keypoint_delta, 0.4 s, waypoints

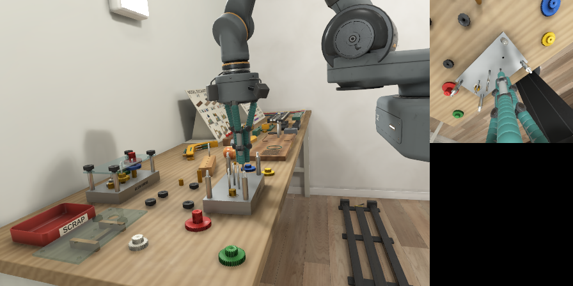R 52 172 667, 0 100 0, 31 0 95, 4. Base. Camera 1062, -2 19 98, 100 8 0

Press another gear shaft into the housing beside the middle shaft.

R500507500501500504499500496
